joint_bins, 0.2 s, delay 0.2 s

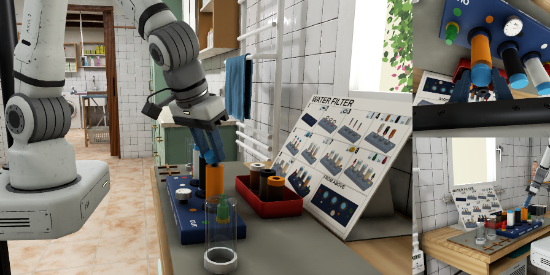R joints 30 10 128 37 41 -98, 461 -134 164, 32 27 -91, -64 77 1, 33. Torso joints 455. Base. Camera 422 -761 309, 4 98 -18, 100 -4 0

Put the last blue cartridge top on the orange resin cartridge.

116 130 121 94 128 166 51 128 128 128 128
